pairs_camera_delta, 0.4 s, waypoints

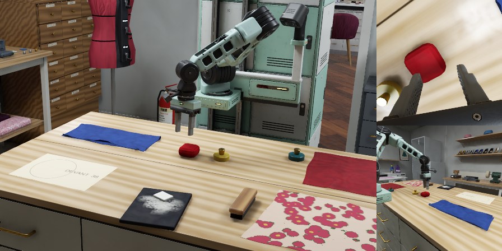R -15 18 1933, -5 96 27, -76 -21 61, 52. Camera 724, 3 -95 -32

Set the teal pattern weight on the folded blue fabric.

position x=+124 y=+5 z=-5 rotation rx=-0.7 ry=-27.6 rz=-8.1
